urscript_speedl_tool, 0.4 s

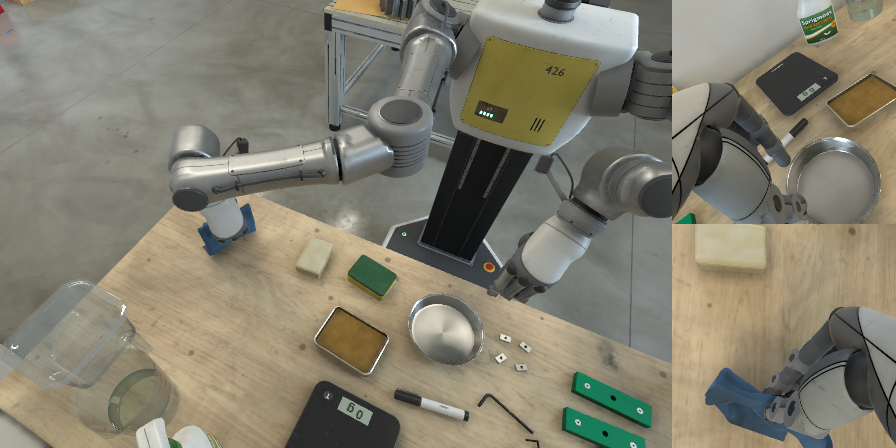R -228 652 488, -31 82 48, 44 58 -69, 0, tips 17 42 135, 26 55 136, 7 56 135, -11 52 132. L 284 565 303, -14 98 11, 63 0 78, 17, tips 15 -28 134, 16 -74 136, 7 -47 80, -11 -43 71. Camera 759, 1 80 60, 100 -1 0

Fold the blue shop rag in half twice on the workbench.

speedl(in_tool([-0.011, -0.025, 0.013, -0.01, 0.06, 0.10]), a=5) # right
rq_move(255) # right
set_thumb([0.000, 0.000, 0.000]) # right
set_index([0.000, 0.000, 0.000]) # right
set_middle([0.000, 0.000, 0.000]) # right
set_ring([0.000, 0.000, 0.000]) # right
speedl(in_tool([0.000, 0.000, 0.000, 0.00, 0.00, 0.00]), a=5) # left
rq_move(214) # left
set_thumb([0.000, 0.000, 0.000]) # left
set_index([0.000, 0.000, 0.000]) # left
set_middle([0.000, 0.000, 0.000]) # left
set_ring([0.000, 0.000, 0.000]) # left
